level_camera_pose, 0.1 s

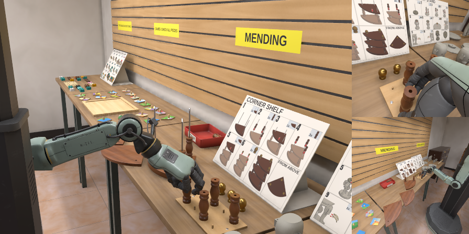R 29 508 958, 18 92 36, 89 0 -45, 49, tips 19 22 149, 30 90 150, 8 90 150, -13 49 80. Base. Camera 576, 0 29 96, 100 0 0
R507627489518592536589500455049t500500500i500500500m500500500r500500500 B500500500

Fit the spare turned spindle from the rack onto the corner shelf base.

R507630489519592536589500454049
